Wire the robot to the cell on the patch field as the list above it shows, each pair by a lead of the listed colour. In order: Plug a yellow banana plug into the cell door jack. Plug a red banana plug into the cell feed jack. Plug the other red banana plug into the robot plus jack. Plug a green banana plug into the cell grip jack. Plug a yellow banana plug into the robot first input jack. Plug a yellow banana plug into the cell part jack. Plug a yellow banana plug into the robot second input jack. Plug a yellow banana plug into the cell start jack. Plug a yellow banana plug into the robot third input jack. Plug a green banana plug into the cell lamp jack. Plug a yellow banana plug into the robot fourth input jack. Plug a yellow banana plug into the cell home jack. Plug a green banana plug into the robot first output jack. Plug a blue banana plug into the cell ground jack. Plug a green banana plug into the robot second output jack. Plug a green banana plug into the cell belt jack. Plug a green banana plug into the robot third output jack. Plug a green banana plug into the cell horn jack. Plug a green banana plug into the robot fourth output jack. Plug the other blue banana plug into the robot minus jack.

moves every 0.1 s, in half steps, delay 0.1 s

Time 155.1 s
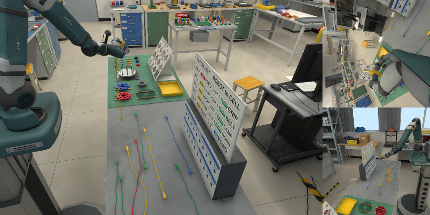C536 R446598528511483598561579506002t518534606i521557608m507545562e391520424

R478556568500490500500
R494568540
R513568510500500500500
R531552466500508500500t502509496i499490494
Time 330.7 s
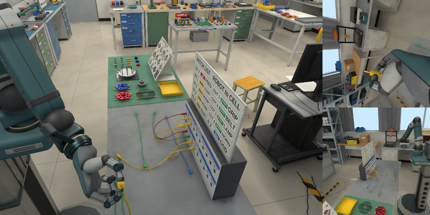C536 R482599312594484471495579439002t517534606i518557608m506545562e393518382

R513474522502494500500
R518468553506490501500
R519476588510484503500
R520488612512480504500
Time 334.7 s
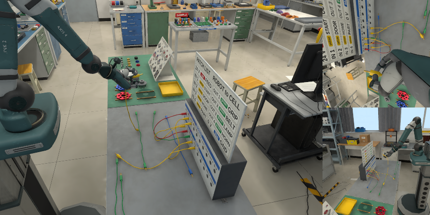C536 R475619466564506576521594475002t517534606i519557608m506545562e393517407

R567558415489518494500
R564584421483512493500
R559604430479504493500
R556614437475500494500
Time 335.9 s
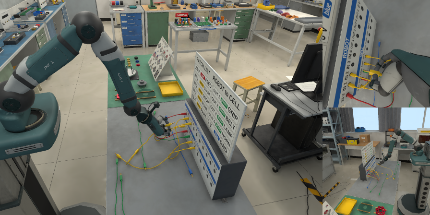C536 R514676447558540570520577439002t517535606i521557608m506545562e445555419

R578546520495498509500
R569532512497500506500
R552520506t503511495
R532510503
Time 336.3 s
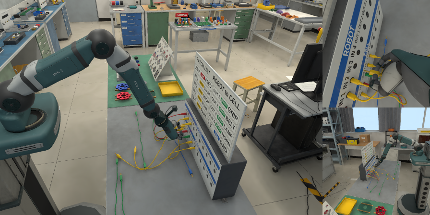C536 R528686451555546570517576437002t517535606i521557608m506545562e450566420

R518504501t503509496i500491495
R508502499t502506497i499494496
Rt502505498i499495497
Rt501505498
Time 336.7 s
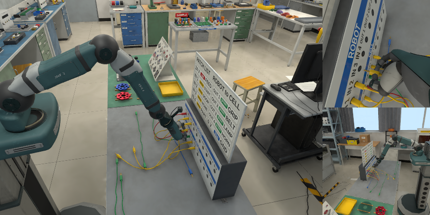C536 R532687452555547570517575437002t518534606i519557608m506545562e451568420

R500500498500500500500
hold
hold
R506498499497494492500t501506497
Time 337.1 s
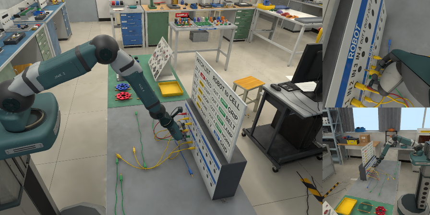C536 R532687451555547570517575436002t518534606i519557608m506545562e451568420

R510498499494488483500t501507497i501494497
R512498500494486483500
R514500502496490489500
R512502502
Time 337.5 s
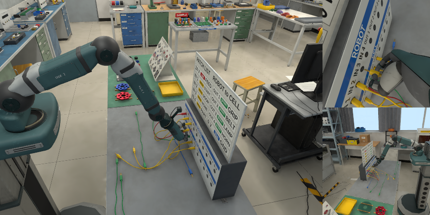C536 R534686452554544572528571436002t518534606i519557608m506545562e452569420

R508504503
R506504503500500498500
R506504503
R506506503
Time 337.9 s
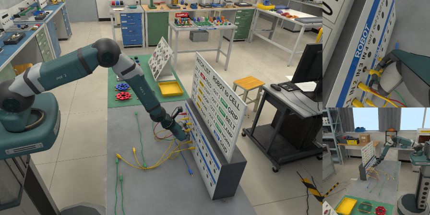C536 R536687452553543572530570436002t518534606i519557608m506545562e453571420

R506504503500500502500
R506498503497500510500t501508496i501493496
R506492501495500518500t501509495i501492495
R506488501493500521500t502511495i502490495
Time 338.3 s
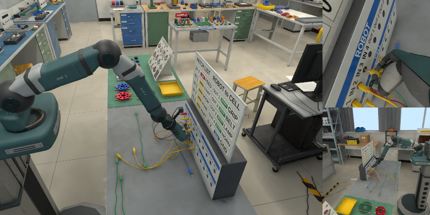C536 R536688453552547572527571435002t517534606i518558608m506545562e452571420

R506486501493500523500t502512494i502489493
R506486501493500521500t503513493i503487492
R508488501495500518500t503514492i503486491
R508492501497500510500
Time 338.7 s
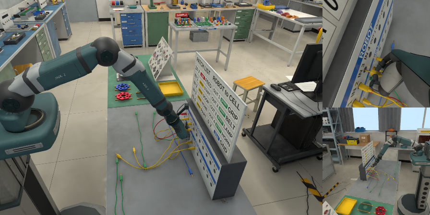C536 R536686452544557569516571431002t517535606i518558608m506545562e452569420

hold
hold
R508498503500500500500
hold
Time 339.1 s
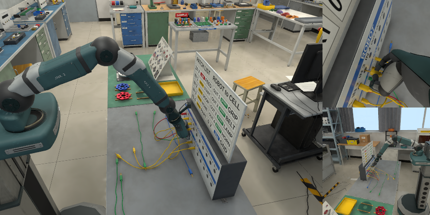C536 R536686452542559569514571431002t516535606i519558608m506545562e452569420

hold
hold
R498498502
R490498501500500498500
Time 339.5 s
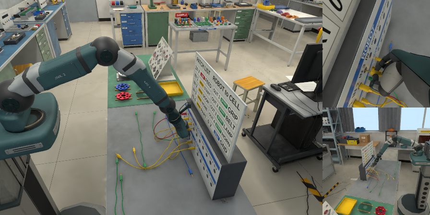C536 R536686452542559569514571431001t516535605i519558608m506545562e452569420

R488500498505502491500
R488502496509506481500t502510496i501489494
R494502497511506477500t502506498i501493496
R500502500511506477500
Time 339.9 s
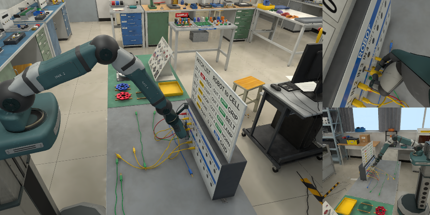C536 R534685452549552570519572433002t517535606i518558608m506545562e451568420

R502502500508504485500
Ri501493496
hold
hold
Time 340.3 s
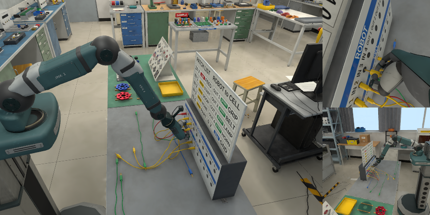C536 R535685452554544571524573436002t518535606i519558608m506545562e452568420

hold
R500506500497496495500
R500510500495490491500
R500510500495490491500
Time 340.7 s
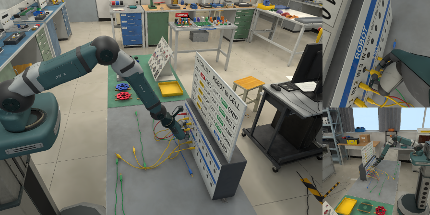C536 R534686452554544572526572436002t518534606i518558608m506545562e452570420

R502508500497494493500
R504506501
R506506501
R506506503
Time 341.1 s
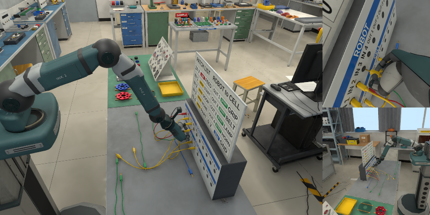C536 R535688452553544573532569435002t518534606i518558608m506545562e453571420

R506506503
R506506501
R506504499498500502500
R506498501497500510500
